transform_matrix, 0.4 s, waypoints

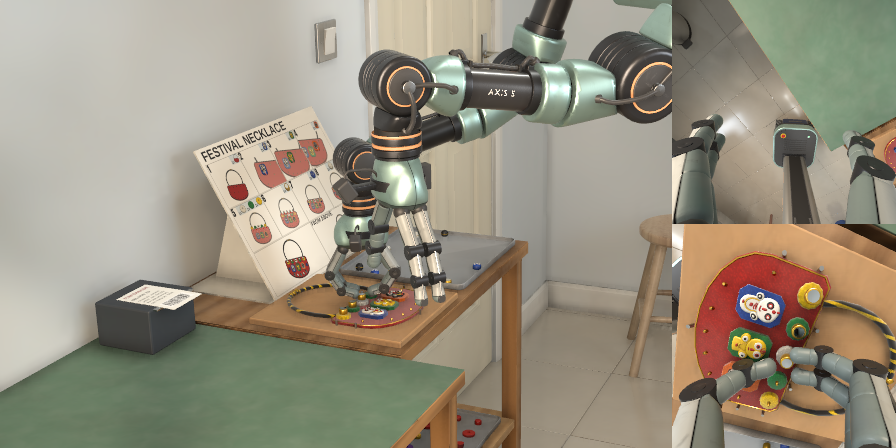R 450 -333 30, 0 0 -100, 87 -49 0, 13, tips 0 -16 130, 12 14 131, -12 14 131. L 615 135 243, 0 0 -100, 0 -100 0, 126, tips 0 75 145, 12 -74 147, -12 -74 147. Base. Camera 1195 1283 699, -38 -88 -29, -91 41 -4
right matrix: 0.494 0.870 0.004 0.450 0.870 -0.494 0.003 -0.333 0.004 0.002 -1.000 0.030; gripper: 0.013; thumb: 0.000 -0.016 0.130; index: 0.012 0.014 0.131; middle: -0.012 0.014 0.131
left matrix: 1.000 0.000 -0.002 0.615 0.000 -1.000 0.001 0.135 -0.002 -0.001 -1.000 0.243; gripper: 0.126; thumb: 0.000 0.075 0.145; index: 0.012 -0.074 0.147; middle: -0.012 -0.074 0.147
base: 0.000 0.000 0.000

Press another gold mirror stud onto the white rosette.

right matrix: 0.494 0.869 0.035 0.463 0.870 -0.494 -0.012 -0.340 0.006 0.036 -0.999 0.031; thumb: 0.000 -0.015 0.129; index: 0.012 0.013 0.131; middle: -0.012 0.013 0.131
left matrix: 1.000 0.000 -0.001 0.614 0.000 -1.000 0.000 0.134 -0.001 0.000 -1.000 0.243
